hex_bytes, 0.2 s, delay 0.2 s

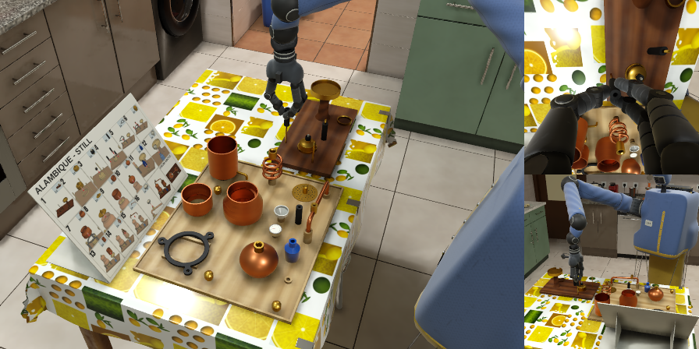R 75 899 1282, 5 100 -1, 91 -5 -42, 1, tips 0 -12 176, 15 14 178, -15 8 177. Base. Camera 1046, 0 67 74, 100 0 0

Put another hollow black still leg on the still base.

8027F3892800800800FFF800800800800800800800800800800800800
